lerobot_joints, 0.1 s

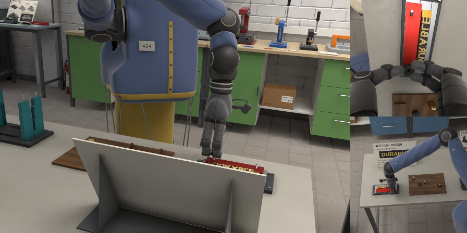R joints 122 8 -129 98 -56 23 -151, 789 27 931, 7 -4 -100, 84 -54 8, 13, tips 0 -21 158, 15 15 160, -15 15 160. Torso joints 605. Base. Camera 1599 -322 1358, -90 26 -35, 26 97 4
{"j1.pos": 122.3, "j2.pos": 8.4, "j3.pos": -128.6, "j4.pos": 97.7, "j5.pos": -55.6, "j6.pos": 23.4, "j7.pos": -151.2, "grip.pos": 9, "thumb_x.pos": 0.0, "thumb_y.pos": -21.1, "thumb_z.pos": 157.8, "index_x.pos": 15.2, "index_y.pos": 14.6, "index_z.pos": 159.9, "middle_x.pos": -15.2, "middle_y.pos": 14.5, "middle_z.pos": 159.6, "t1.pos": 605.0, "forward.pos": 0.0, "left.pos": 0.0, "turn_left.pos": 0.0}

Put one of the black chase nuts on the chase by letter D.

{"j1.pos": 122.2, "j2.pos": 8.4, "j3.pos": -128.6, "j4.pos": 97.7, "j5.pos": -55.5, "j6.pos": 23.1, "j7.pos": -151.1, "grip.pos": 0, "thumb_x.pos": 0.0, "thumb_y.pos": -15.8, "thumb_z.pos": 156.3, "index_x.pos": 15.2, "index_y.pos": 7.8, "index_z.pos": 155.9, "middle_x.pos": -15.2, "middle_y.pos": 8.2, "middle_z.pos": 156.4, "t1.pos": 605.0, "forward.pos": 0.0, "left.pos": -0.1, "turn_left.pos": 0.0}
